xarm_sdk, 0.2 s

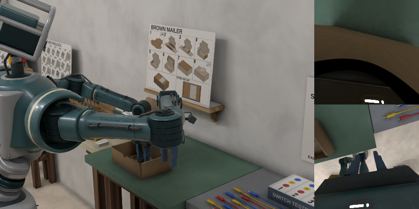R 399 -271 141, 0 0 -100, -6 -100 0, 40. L 505 17 18, 0 0 -100, -7 -100 0, 39. Base. Camera -481 -1338 768, 59 75 -30, 78 -62 -2
right.set_servo_cartesian([398.8, -271.0, 140.8, -179.8, -0.1, -3.2])
right.set_gripper_position(308)
left.set_servo_cartesian([505.0, 17.5, 18.4, 179.9, -0.2, -3.8])
left.set_gripper_position(303)
base.move(0.0, 0.0, 0.0)

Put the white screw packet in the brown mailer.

right.set_servo_cartesian([398.9, -270.7, 141.0, -179.8, -0.1, -3.2])
left.set_servo_cartesian([504.0, 17.7, 38.4, 179.9, -0.2, -3.8])
base.move(-0.1, 0.0, 0.0)
